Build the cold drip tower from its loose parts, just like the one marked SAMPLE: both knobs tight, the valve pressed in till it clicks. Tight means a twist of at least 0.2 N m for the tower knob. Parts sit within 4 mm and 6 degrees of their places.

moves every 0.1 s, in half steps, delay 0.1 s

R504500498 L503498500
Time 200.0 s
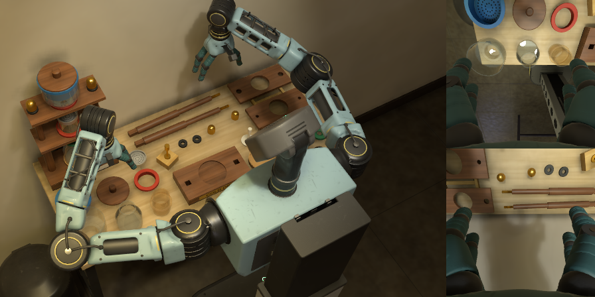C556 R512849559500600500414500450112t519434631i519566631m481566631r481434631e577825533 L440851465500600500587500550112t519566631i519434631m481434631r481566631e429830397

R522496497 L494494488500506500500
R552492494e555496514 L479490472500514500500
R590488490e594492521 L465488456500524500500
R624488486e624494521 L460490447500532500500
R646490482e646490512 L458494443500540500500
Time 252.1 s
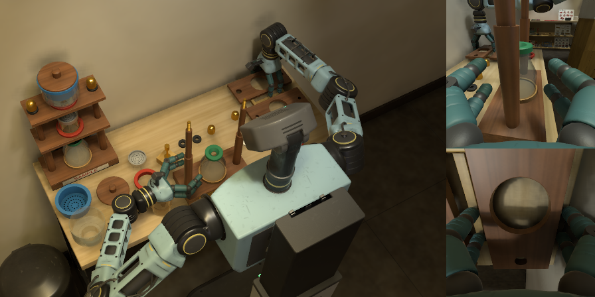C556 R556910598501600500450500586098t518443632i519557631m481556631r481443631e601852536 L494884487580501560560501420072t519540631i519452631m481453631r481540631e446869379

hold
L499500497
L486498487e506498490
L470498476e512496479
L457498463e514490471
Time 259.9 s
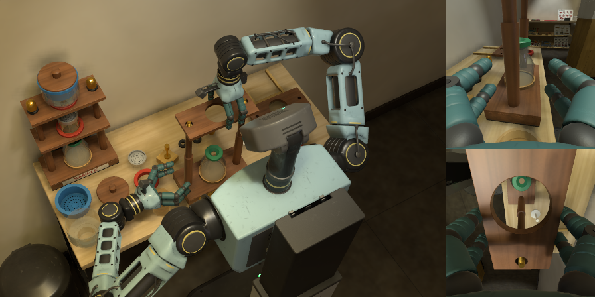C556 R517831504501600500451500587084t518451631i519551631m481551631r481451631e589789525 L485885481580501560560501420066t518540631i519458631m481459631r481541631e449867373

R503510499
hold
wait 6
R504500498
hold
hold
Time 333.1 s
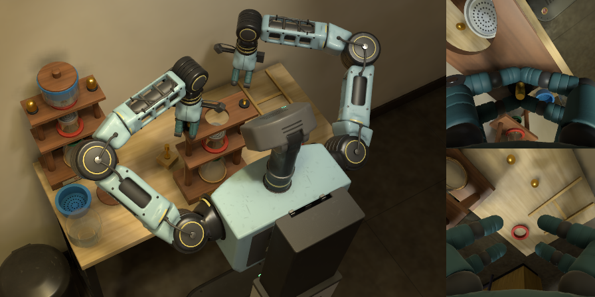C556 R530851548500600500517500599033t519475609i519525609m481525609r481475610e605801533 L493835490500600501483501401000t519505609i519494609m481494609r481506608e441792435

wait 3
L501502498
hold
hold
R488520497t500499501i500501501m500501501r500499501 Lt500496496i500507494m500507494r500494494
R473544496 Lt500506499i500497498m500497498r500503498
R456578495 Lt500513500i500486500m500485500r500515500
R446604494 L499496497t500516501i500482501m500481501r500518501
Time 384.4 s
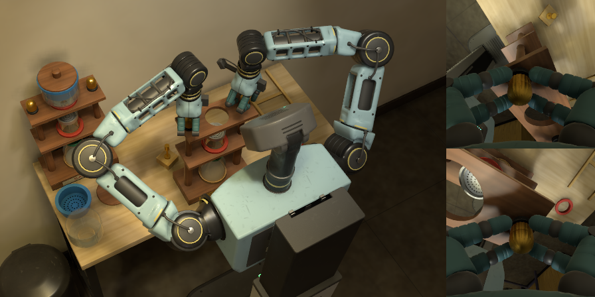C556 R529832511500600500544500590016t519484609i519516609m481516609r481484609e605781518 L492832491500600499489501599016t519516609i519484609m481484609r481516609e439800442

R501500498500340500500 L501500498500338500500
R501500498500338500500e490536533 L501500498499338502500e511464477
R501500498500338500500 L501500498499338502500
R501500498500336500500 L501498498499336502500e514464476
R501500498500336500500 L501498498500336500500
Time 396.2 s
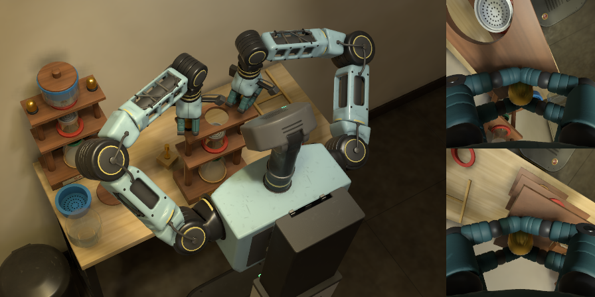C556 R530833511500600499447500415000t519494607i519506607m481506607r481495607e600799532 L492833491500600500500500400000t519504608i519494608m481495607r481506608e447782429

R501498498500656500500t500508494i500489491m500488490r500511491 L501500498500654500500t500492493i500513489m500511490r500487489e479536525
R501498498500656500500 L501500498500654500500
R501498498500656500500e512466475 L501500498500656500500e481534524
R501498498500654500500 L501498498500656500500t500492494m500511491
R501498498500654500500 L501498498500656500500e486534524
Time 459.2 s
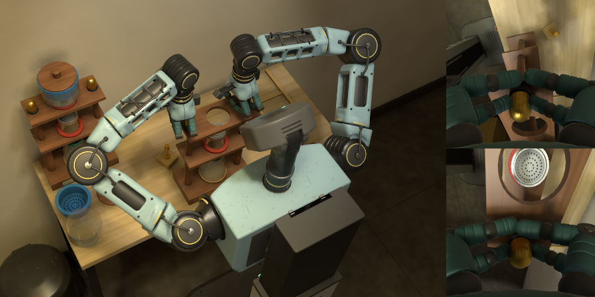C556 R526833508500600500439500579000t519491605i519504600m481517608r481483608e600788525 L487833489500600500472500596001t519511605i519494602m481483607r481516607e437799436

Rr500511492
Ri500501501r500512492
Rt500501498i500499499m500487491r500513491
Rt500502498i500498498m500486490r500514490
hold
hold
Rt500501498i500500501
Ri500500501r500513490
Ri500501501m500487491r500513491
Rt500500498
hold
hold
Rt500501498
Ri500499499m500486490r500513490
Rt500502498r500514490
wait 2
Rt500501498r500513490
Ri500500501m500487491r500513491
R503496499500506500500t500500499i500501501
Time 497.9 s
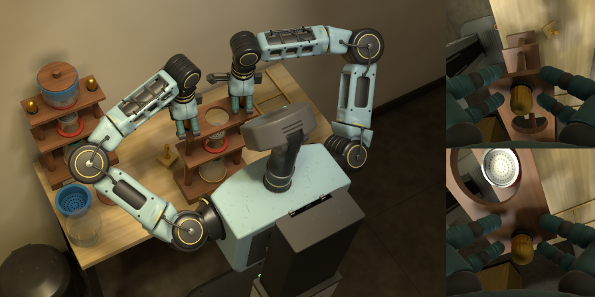C556 R526833510500600500489500599037t519473611i519527611m481527611r481473611e601785523 L489833489500600500470500595038t519527611i519473612m481473611r481527611e437799437

R505450499 L496458495500498500500
R519418507500506500500 L474466480500482500500
R538398518500512500500e525482477 L450492462500464500500e477506445
R562400532500518500500e544488480 L424528444500446500500e461526417
R581422543500522500500e562500485 L408554435499436502500e453544398
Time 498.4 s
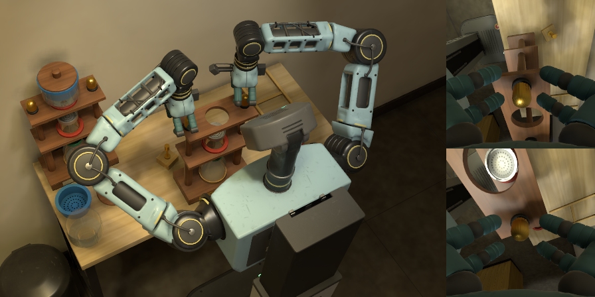C556 R528823512500600500491500600037t519473611i519527611m481527611r481473611e602783521 L485828487500600500463500593038t519527611i519473612m481473611r481527611e437798434

R590480548500526500500 L400568430499430502500e453556389
R590540548501530498500 L398576429499430502500
R581592543501530498500 L398578429497428501500
R571618537499528497500 L398580429497428501500
R562630532499524497500 L398582429497424501500
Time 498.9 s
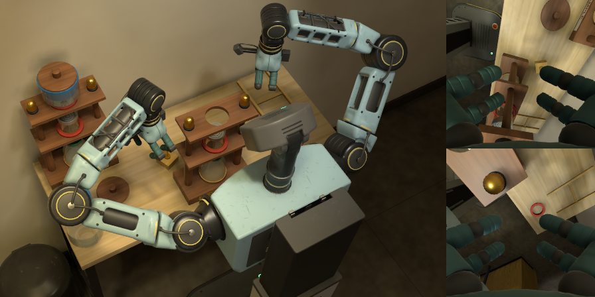C556 R543820520499600500509500600037t519473611i519527611m481527611r481473611e617787520 L466841475500600501426500568038t519527611i519473612m481473611r481527611e428809412

R559634530499522497500e567570512 L399582427499420502500
R557636526501520498500e563572507 L399584427499414502500
R557636526500520500500e562574501 L399584427498414503500
R557636526500518500500e558578499 L401586428496422502500
R556636528500520500500e556580496 L401588431496434502500
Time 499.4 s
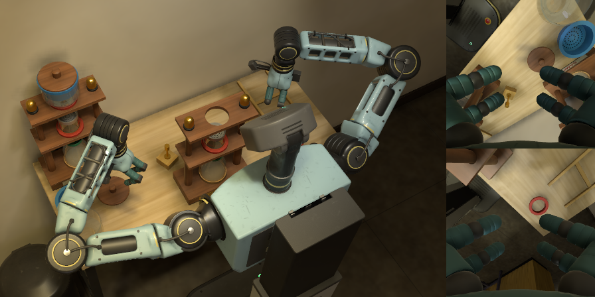C556 R555846527500600500524500597037t519473611i519527611m481527611r481473611e630802523 L446857461501600501402501520038t519527611i519473612m481473611r481527611e428824390

R556636528502518501500e550578490 L403592432499442502500
R554636527502520501500e550582485 L405592433499446502500
R555636525503520499500e545582482 L413584438498450503500
R557638526501520498500e542584480 L427572446498456503500
R556638528501520498500 L452548463498468503500
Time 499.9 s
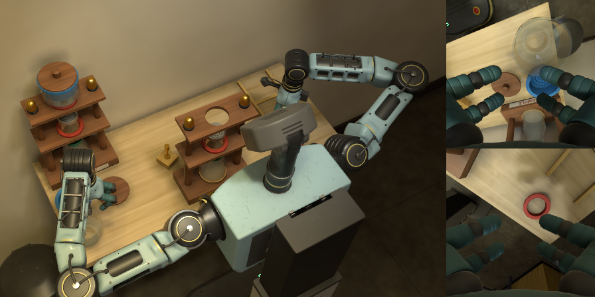C556 R565873533499600500537501593037t519473611i519527611m481527611r481473611e641818521 L427874449502600500402502479038t519527611i519473612m481473611r481527611e436833374

R556634528501518498500
R552620526503516499500
R545602522503514499500
R530568515
R518538508502506501500
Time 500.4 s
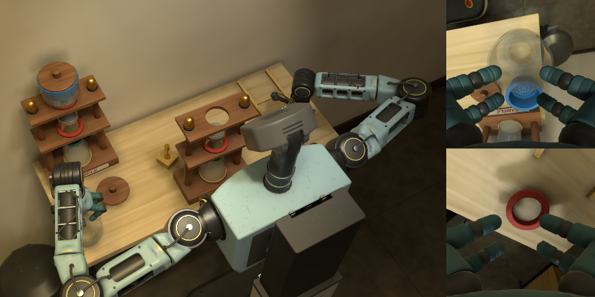C556 R574896537500600499547501588037t519473611i519527611m481527611r481473611e647829517 L421880444501600500406500466038t519527611i519473612m481473611r481527611e438835371

hold
hold
R501500498
hold
hold
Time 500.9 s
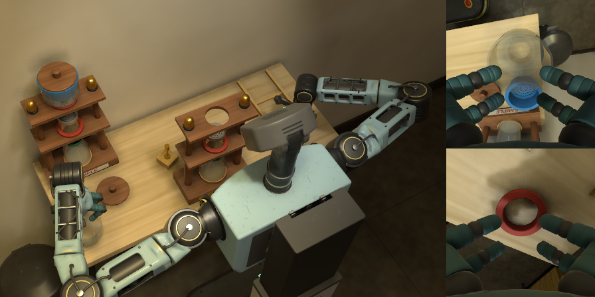C556 R577903539500600500550500587037t519473611i519527611m481527611r481473611e648830516 L421880444500600500406500466038t519527611i519473612m481473611r481527611e438835371

Rt500495506i500505506m500505506r500495506
Rt500483516i500517516m500517516r500483516
Rt500470519i500530519m500530519r500470519 L501500498
Rt500468512i500530514m500529514r500471514
Rt500479504i500519506r500481506
Ri500513501m500513501r500487501
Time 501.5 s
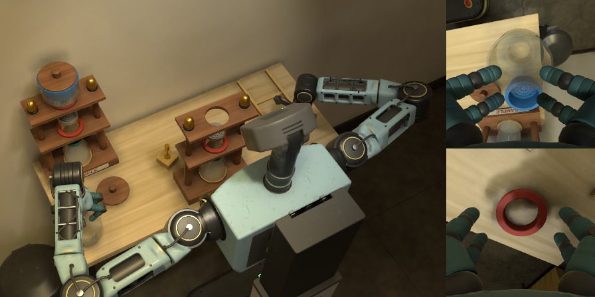C556 R577903539500600500550500587093t519444631i519553630m481553630r481447630e648830516 L421880444500600500406500466038t519527611i519473612m481473611r481527611e438835371

Rt500497500
hold
R501502498t500506501i500494500m500494500r500506500
R502514501t500513500i500488500m500488500r500512500
R502528501i500488500
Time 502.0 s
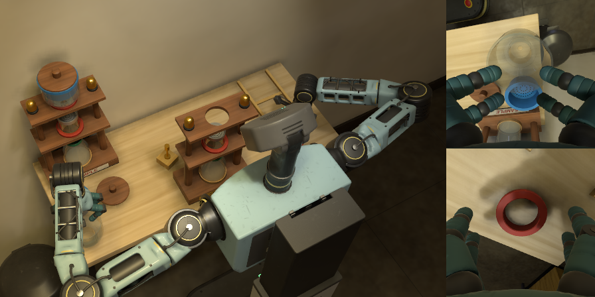C556 R577903539500600500550500587112t519435631i519565631m481564631r481435632e648830516 L421880444500600500406500466038t519527611i519473612m481473611r481527611e438835371

R502540501501500498500t500509499i500490499m500490499r500510499
R503544499t500503501i500494501m500494501r500506501e491508511
R501532498t500515501i500477501m500476501r500523501e494510506 Le501506503
R501518498t500504500i500494500m500495500r500505500
Rt500512499i500483499m500484499r500516499
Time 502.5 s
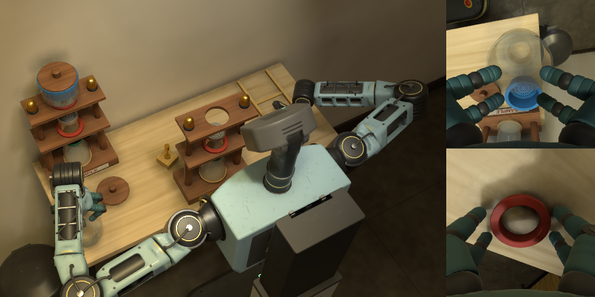C556 R577910539501600500550499587071t519455632i519542633m481542633r481457633e646831518 L421880444500600500406500466038t519527611i519473612m481473611r481527611e438835371

Rt500494499i500510498m500510498r500491498
Ri500512498m500511498r500490498
Rt500491499i500514498m500513498r500489498
Rt500497500i500506500m500505500r500495500
Rt500507500i500492500m500492500r500507500
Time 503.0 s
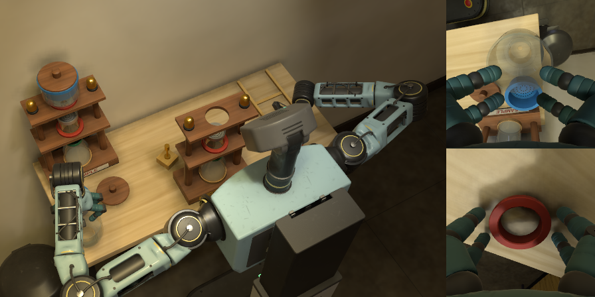C556 R577911539501600500550499587086t519450631i519552630m481551630r481449631e646831518 L421880444500600500406500466038t519527611i519473612m481473611r481527611e438836371

Rt500513501i500486501m500486501r500513501
Rt500511500i500487500r500512500
Rt500503500i500495500m500495500r500504500
Rt500507499i500488499m500488499r500511499
Rt500515498i500478497m500477497r500522497
Rt500519497i500472495m500471495r500528495
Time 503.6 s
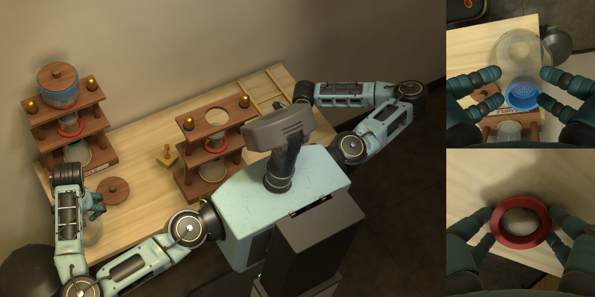C556 R577911539501600500550499587064t519460631i519540631m481540631r481460631e646831518 L421880444500600500406500466038t519527611i519473612m481473611r481527611e438836371

hold
R501496498t500516498i500475496m500474495r500525496
R501474498t500514498i500477497m500477496r500522497
R501446498t499512499i500479498m500479497r500520498
R498410499t499511499i500481498m500480497r500519498
R497382498m500481498r500518498
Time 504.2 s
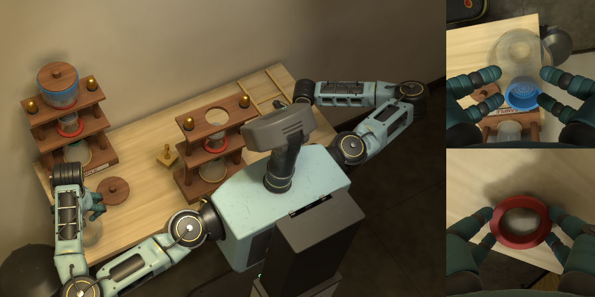C556 R577908539500600500550499587062t519461631i519540631m481540631r481461631e647831517 L421880444500600500406500466038t519527611i519473612m481473611r481527611e438836371

R491364492500498500500
R485356489500494500500t500512499m500480498r500519498
R479354485498492499500
R475354483498490499500
R473354482498490499500
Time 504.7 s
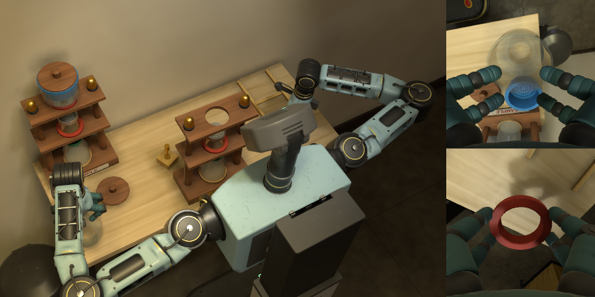C556 R575883538500600501548499588062t519461631i519540631m481540631r481460631e648828515 L421880444500600500406500466038t519527611i519473612m481473611r481527611e438836371

R473354482498490499500e467450529
R473352482498490499500e462442529
R474352480498490499500e459436527
R474352480498490499500e456432523
R474352480498490499500
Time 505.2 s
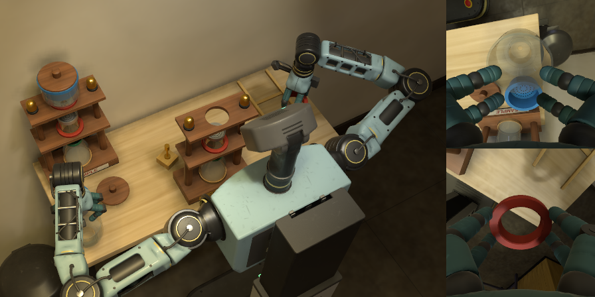C556 R569854535500600501542499591062t519461631i519540631m481540631r481460631e642819521 L421880444500600500406500466038t519527611i519473612m481473611r481527611e438835371

R472354481498490499500
R466356478500490500500
R454360471500488500500e432416509
R442368461499486502500e427406499
R424386451499484502500i500480498m500479497r500520498e416404493
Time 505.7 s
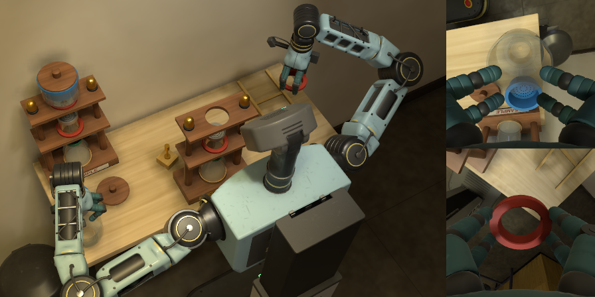C556 R563826532500600500536500593062t519461631i519540631m481540631r481460631e631805524 L421880444500600500406500466038t519527611i519473612m481473611r481527611e438835371

R407404441500480500500
R392432435500478500500
R382454429500478500500
R375478425499478502500
R374494422499476502500e388456486
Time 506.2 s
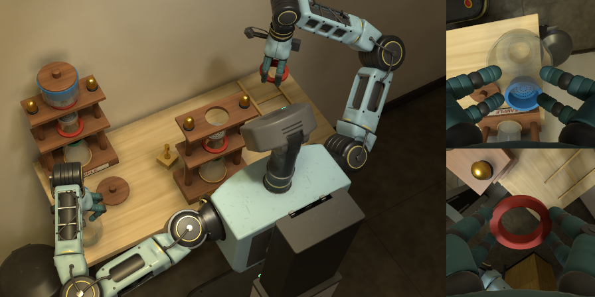C556 R545809521501600500524500597062t519461631i519540631m481540631r481461631e613789523 L421880444500600500406500466038t519527611i519473612m481473611r481527611e438835371

R374512422499472502500e387466483
R376528423499470502500e390478482
R384552430498474503500e399492487
R399572439500482504500
R427588455500488504500
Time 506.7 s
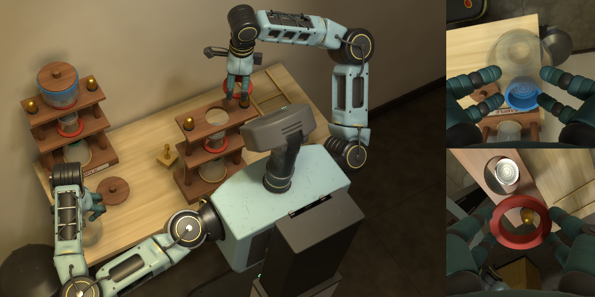C556 R521811507501600500506500600062t519461631i519540631m481540631r481461631e591782520 L421880444500600500406500466038t519527611i519473612m481473611r481527611e438835371

R457590470499492502500
R480568483
R492540493
hold
hold
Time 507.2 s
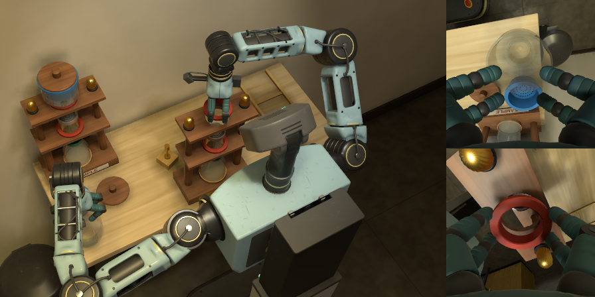C556 R511825501501600500500500600063t519461631i519540631m481540631r481461631e583785521 L421880444500600500406500466038t519527611i519473612m481473611r481527611e438835371

R504502498501500503500
hold
hold
R503498499
hold
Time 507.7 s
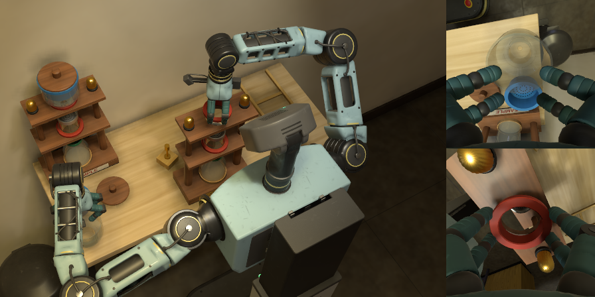C556 R511826501500600500500500600063t519461631i519540631m481540631r481461631e584785522 L421880444500600500406500466038t519527611i519473612m481473611r481527611e438835371

Ri501479497m501479497r501520497
hold
R504498500
hold
Rt499512499i501480497m501479497r501520497
Ri501480497m501479497r501519497
hold
Ri501480497m501479497r501520497
hold
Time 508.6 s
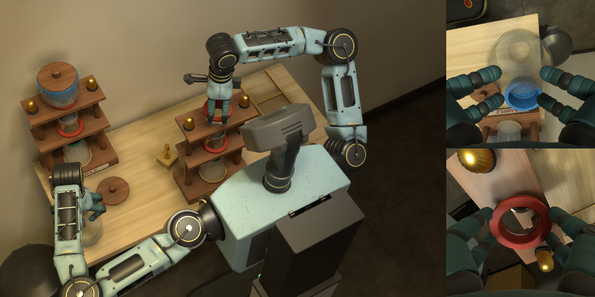C556 R511826501500600500500500600063t519461631i519540631m481540631r481461631e584785522 L421880444500600500406500466038t519527611i519473612m481473611r481527611e438835371

R503502499i501479497m501479497r501520497
R503508499501500498500
R504512498502500497500i501479497m501479497r501520497
R504516498i501480497m501479497r501520497
R504518498i501479497m501479496r501520497
R503522499i501479497m501479496r501520497
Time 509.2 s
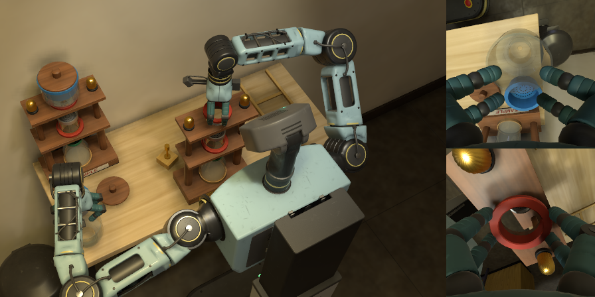C556 R511828501501600501500499600063t519461631i519540631m481540631r481461631e583786522 L421880444500600500406500466038t519527611i519473612m481473611r481527611e438835371

R503518499i501480497m501479497r501520497
R503512499i501480497m501479497r501520497
Ri501480497m501480497r501519497
Ri501480497m501480497r501519497
Ri501480497m501480497r501519497
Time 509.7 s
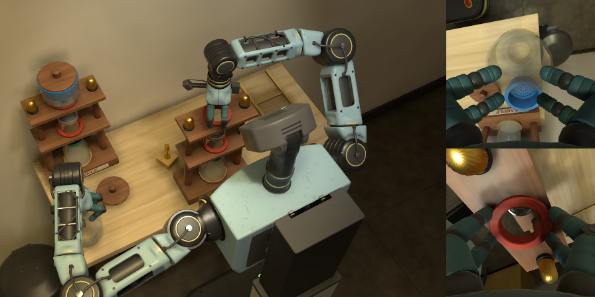C556 R511831501501600501500499600063t519461631i519540631m481540631r481461631e583787523 L421880444500600500406500466038t519527611i519473612m481473611r481527611e438835371

Ri501480497m501480497r501519497
Ri501480497m501480497r501519497
Ri501480497m501480497r501519497 Lt500502502i500498502m500498502r500501502
Ri501480497m501480497r501519497 Lt500510511i500490511m500490511r500510511
Ri501480497m501480497r501519497 Lt500523518i500476518m500476518r500524518
Ri501480497m501480497r501519497 Lt500531517i500468517m500467517r500533517
Ri501480497m501480497r501519497 Lt500525509i500472510m500472510r500528510
Ri501480497m501480497r501519497 Li500482503m500482503r500518503
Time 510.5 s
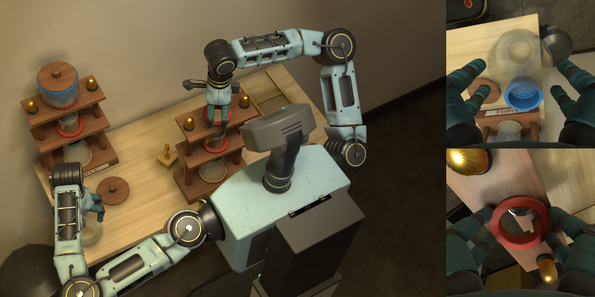C556 R511831501501600501500499600063t519461631i519540631m481540631r481461631e583787523 L421880444500600500406500466093t519555631i519446631m481446630r481554630e438835371

Ri501480497m501480497r501519498 Lt500507499i500492500r500508500
Ri501480497m501480497r501519498
Ri501480497m501480497r501519498
Ri501480497m501480497r501519497 L502506501t500497501i500504501m500504501r500496501
Ri501480497m501480497r501519497 L503522502t500491503i500513504m500514504r500487504
Ri501480497m501480497r501519497 L504538500t500496501i500505501m500505501r500495501
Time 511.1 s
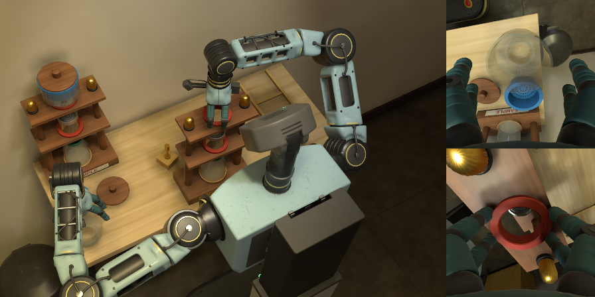C556 R511831501501600501500499600063t519461631i519540631m481540631r481460631e583787523 L421881444500600500406500466112t519565631i519435632m481434631r481566631e438835371

Ri501480497m501480497r501519498 L504550500t500491502i500514503m500514503r500486503
Ri501481497m501480497r501519498 L503552499t500504499i500495498m500495498r500505498
Ri501481497m501480497r501519498 L503552499t500498500i500503500m500504500r500496500
Ri501481497m501480497r501519497 L503542499t500506498i500491497m500492497r500508497
Ri501481497m501480497r501519497 L503526499i500494498
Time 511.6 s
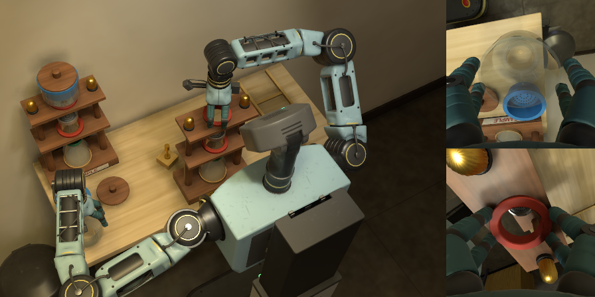C556 R511831501501600501500499600063t519461631i519540631m481540631r481460631e583787523 L421889445500600499406500466101t519560633i519443634m481443633r481557633e439835370

Ri501481497m501480497r501519497 Li500494498m500493498
Ri501481497m501480497r501519497 Lt500501499i500498499m500497499
Ri501481497m501480497r501519497 L503500499
Ri501481498m501480497r501519498
Ri501481498m501480497r501519498
Rt500506500i501490499m501490499r501509499 Lt500488500i500511500m500512500r500488500
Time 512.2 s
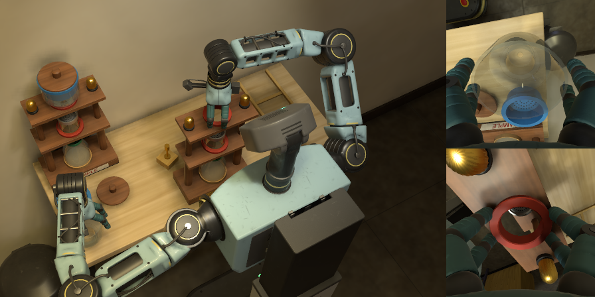C556 R511831501501600501500499600063t519461631i519540631m481540631r481461631e583787523 L421893445500600500406500466109t519563631i519437631m481437631r481563631e439835370

Rt500501500i500500499m500501500r500500499
Rt500498500i500502500m500502500r500498500 Lt500489500i500510500m500511500r500489500
Rt500496500i500504500m500504500r500496500 Lt500501500i500497500m500497500r500497500
Rt500490500i500509500m500509500r500491500 Lt500495501i500506501m500507501r500494501
Rt500490500m500509500r500491500 Lt500484501i500523501m500524501r500479501
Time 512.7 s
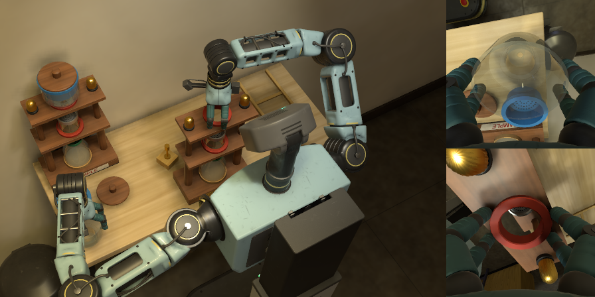C556 R511831501501600501500499600069t519458631i519543631m481543631r481457631e583787523 L421893445500600500406500466094t519554631i519444631m481444631r481552631e439835370

Rt500494500i500505500m500505500r500495500 Lt500474499i500539498m500539498r500464497
Rt500499500i500501500m500501500 Lt500472499i500540497m500541497r500460496
hold
Lt500474499i500538497m500538497r500463496
R504488500 Lt500475500i500536498m500536498r500464497
R504468500 Lt500476499i500535498m500535498r500465497
R514444504 L503484499t499477500i500534499m500534499r500466498
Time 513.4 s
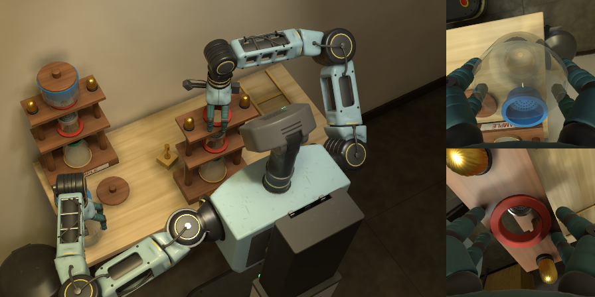C556 R511831501501600501500499600083t519450631i519549631m481549631r481451631e583787523 L421893445500600500406500466088t519551631i519448632m481448631r481550632e439835370

R530424513e521480487 L503460499r500467498
R559430525e550486497 L503426499i500533499m500533499
R591454542e582502511 L503392499
R617486554499500502500e607522523 L511370504500502500500
R629508561e621536527 L526362515500506500500
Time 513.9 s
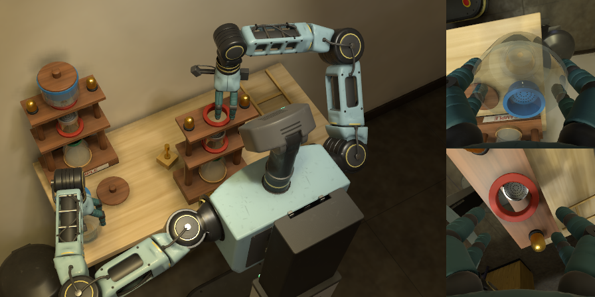C556 R518819504501600501500499600083t519450631i519549631m481549631r481451631e590784522 L421885445500600500406500466088t519551631i519447632m481448631r481550632e439835370

R632522563e625548524 L549376531500514500500
R632532563e624558517 L578402548500522500500
R630542562e622566509 L599420560500528500500
R627552560499498497500e618572500 L608424565500530500500
R618558555 L606416564500530500500
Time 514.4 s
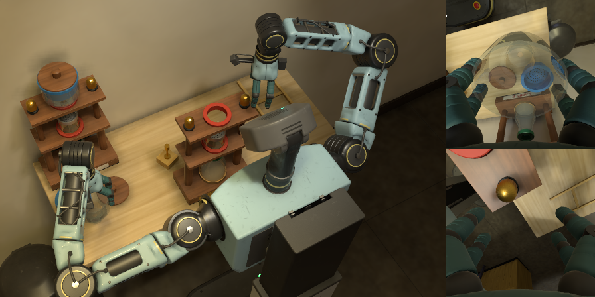C556 R542823517499600500500500600083t519450631i519549631m481549631r481451631e614793526 L431862451500600500403500475088t519551631i519447632m481448631r481550632e433831378

R601560545 L602404559500530500500t500478500i500532499m500532499r500468498
R576548533 L595394555500530500500
R545532517 L588384551498532499500e486418599
L581380547499530497500e498414594
L576376544501530498500
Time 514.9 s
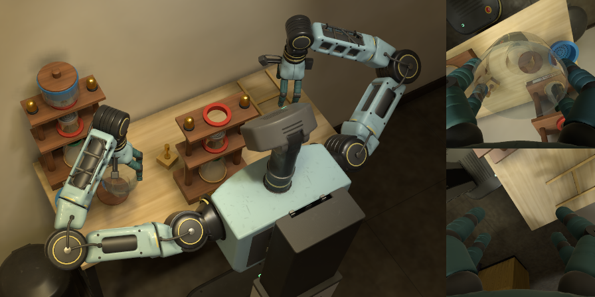C556 R559832525500600500499500600083t519450631i519549631m481549631r481451631e631806524 L448847462499600500400499492088t519551631i519447632m481448631r481550632e428818396

R503502499500500500500 L573374542501526498500
L574372541501526498500e530408584
L574370541500526500500e544398572
L574370541500526500500e562386557
L573372542502524501500e579382544
